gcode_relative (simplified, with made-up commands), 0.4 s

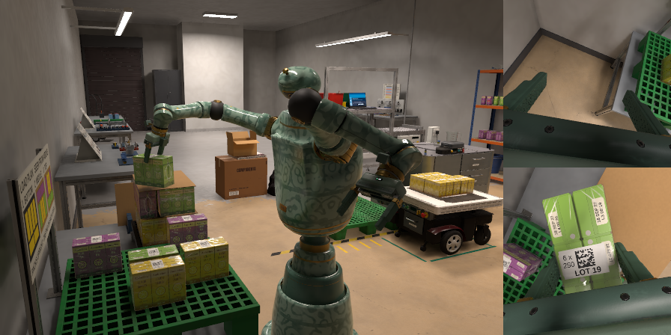R 603 -392 517, 22 -25 -94, -73 -68 1, 75. L 221 558 515, 74 16 -66, 21 -98 0, 110. Base. Camera 794 1276 838, -36 -91 -22, -93 37 0

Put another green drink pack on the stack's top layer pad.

T1 G91 G1 X-39.0 Y-81.2 Z-3.2 A-0.3 B-0.3 C-15.7 S63.0
